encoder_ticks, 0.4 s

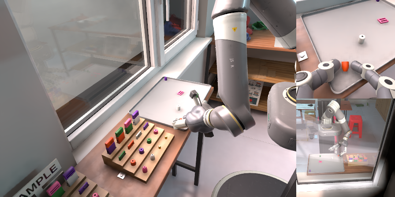R joints -4 40 45 144 109 -95 108, 450 103 28, 66 -46 -59, -58 -81 -1, 19, tips 0 -22 175, 30 121 160, 0 20 178, -30 124 158. Torso joints 731. Camera 271 692 552, 40 -72 -56, -90 -44 -8
2002,2502,2563,3685,3286,968,3274,19,0,-22,175,30,121,160,0,20,178,-30,124,158,731

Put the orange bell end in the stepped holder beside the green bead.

1947,2527,2511,3685,3279,917,3351,19,0,-22,175,30,122,159,0,20,178,-30,125,157,731
